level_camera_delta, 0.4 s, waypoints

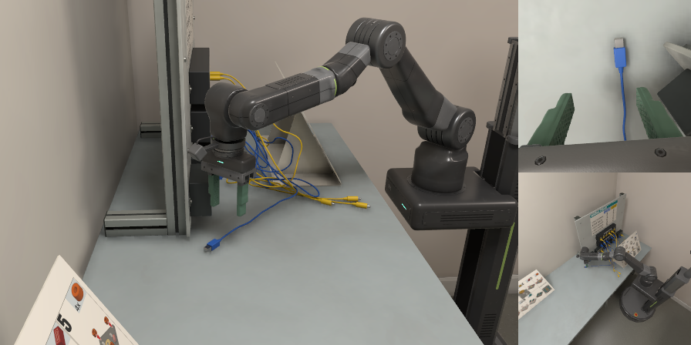R -57 508 980, -1 100 -2, -81 0 59, 62. Base. Camera 613, 1 40 92, 100 -2 0

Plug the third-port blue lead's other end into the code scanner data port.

R484592483504498498500 B500500500
